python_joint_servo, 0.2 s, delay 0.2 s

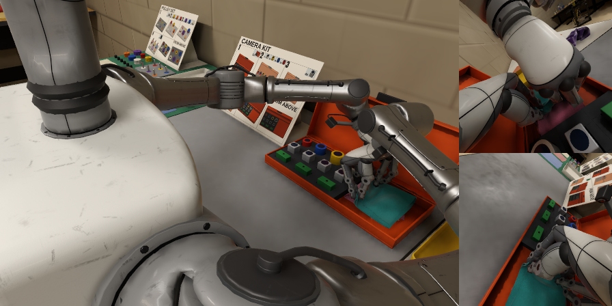R joints 69 26 -62 88 80 -75 -21, 641 28 47, 1 -26 -97, -1 97 -26, 0, tips 17 39 135, 27 53 135, 6 53 135, -11 47 60. L joints 67 33 -57 70 108 -60 -53, 727 29 49, 0 -19 -98, -2 98 -19, 0, tips 17 -39 135, 27 -53 135, 6 -54 135, -11 -47 60. Torso joints 622. Base. Camera 29 -309 585, 45 69 -56, 84 -55 0
right.servo_j([1.206, 0.462, -1.075, 1.538, 1.401, -1.318, -0.367])
right.gripper.move(0.000)
right.move_thumb(0.017, 0.039, 0.135)
right.move_index(0.027, 0.053, 0.135)
right.move_middle(0.006, 0.053, 0.135)
right.move_ring(-0.011, 0.047, 0.060)
left.servo_j([1.174, 0.583, -0.994, 1.219, 1.893, -1.043, -0.927])
left.gripper.move(0.000)
left.move_thumb(0.017, -0.039, 0.135)
left.move_index(0.027, -0.053, 0.135)
left.move_middle(0.006, -0.054, 0.135)
left.move_ring(-0.011, -0.047, 0.060)
torso.move(0.622)
base.move(0.000, 0.000, 0.000)

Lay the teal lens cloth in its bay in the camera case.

right.servo_j([1.195, 0.465, -1.080, 1.570, 1.376, -1.311, -0.309])
right.move_thumb(0.023, 0.082, 0.112)
right.move_index(0.019, 0.033, 0.125)
right.move_middle(0.005, 0.035, 0.123)
left.servo_j([1.167, 0.585, -0.989, 1.228, 1.900, -1.062, -0.956])
left.move_thumb(0.023, -0.083, 0.112)
left.move_index(0.019, -0.034, 0.125)
left.move_middle(0.005, -0.036, 0.123)
